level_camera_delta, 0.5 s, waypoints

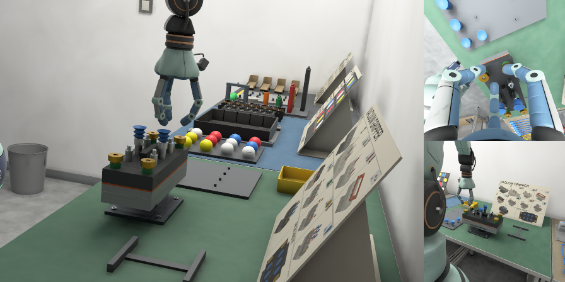R -62 232 1103, -1 100 0, 40 0 -92, 36, tips 0 -26 147, 23 13 146, -22 13 147. Base. Camera 401, 3 24 97, 99 -10 0

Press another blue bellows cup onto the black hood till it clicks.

R505575565500516500499t500501500i500500500m500500500 B500500500
